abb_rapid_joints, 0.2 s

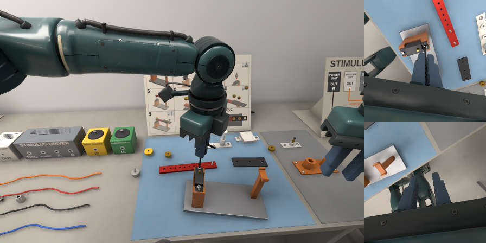R joints 115 84 -88 135 -69 107 75, 278 -317 1041, -1 0 -100, -36 -93 1, 26. L joints 112 1 -99 89 113 -83 134, 380 -80 1009, -1 0 -100, 75 -66 -1, 3. Torso joints 359. Base. Head -6 37. Camera 115 -9 1301, 79 -8 -60, -10 -100 0
T_ROB_R: MoveAbsJ [114.9,84.5,-88.3,135.0,-68.8,107.0,75.0], vmax, fine, tool0;
T_ROB_R: g_MoveTo 26.2;
T_ROB_L: MoveAbsJ [112.4,1.0,-98.9,89.4,113.1,-82.6,134.0], vmax, fine, tool0;
T_ROB_L: g_MoveTo 3.3;
Set_torso [359.1];
Set_base [0.0,0.0,0.0];
Set_head [-5.7,37.2];

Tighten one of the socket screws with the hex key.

T_ROB_R: MoveAbsJ [114.9,84.5,-88.4,135.0,-68.8,107.0,75.0], vmax, fine, tool0;
T_ROB_L: MoveAbsJ [112.2,0.9,-99.1,89.4,113.0,-82.4,134.2], vmax, fine, tool0;
T_ROB_L: g_MoveTo 0.0;
Set_head [-5.8,37.2];
